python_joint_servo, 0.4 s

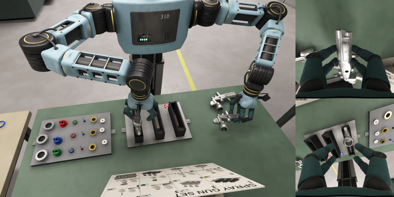R joints 96 37 -94 106 -78 90 -6, 413 -102 187, -14 0 -99, -25 -97 3, 46, tips 19 -31 131, 19 31 131, -19 32 131, -19 -32 131. L joints 82 84 -102 119 -103 62 30, 419 335 73, 19 -9 -98, 97 -13 20, 28, tips 19 21 130, 19 -24 130, -19 -23 130, -19 21 130. Torso joints 770. Base. Camera 783 -140 715, -63 11 -77, 16 99 1
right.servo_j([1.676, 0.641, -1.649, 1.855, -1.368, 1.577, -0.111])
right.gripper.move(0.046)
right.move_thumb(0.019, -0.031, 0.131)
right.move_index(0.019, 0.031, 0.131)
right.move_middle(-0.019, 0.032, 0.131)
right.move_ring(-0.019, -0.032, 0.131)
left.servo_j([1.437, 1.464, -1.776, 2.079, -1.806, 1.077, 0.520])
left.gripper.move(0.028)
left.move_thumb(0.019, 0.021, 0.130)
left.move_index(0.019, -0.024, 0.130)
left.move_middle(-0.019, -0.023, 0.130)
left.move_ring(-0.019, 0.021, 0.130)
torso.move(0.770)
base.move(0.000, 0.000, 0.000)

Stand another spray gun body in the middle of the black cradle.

right.servo_j([1.721, 0.342, -1.640, 1.524, -1.140, 1.628, 0.517])
left.servo_j([1.417, 1.722, -1.774, 2.273, -1.717, 0.659, 0.211])
left.gripper.move(0.014)
left.move_thumb(0.019, -0.009, 0.115)
left.move_index(0.019, 0.021, 0.104)
left.move_middle(-0.019, 0.020, 0.103)
left.move_ring(-0.019, -0.021, 0.103)
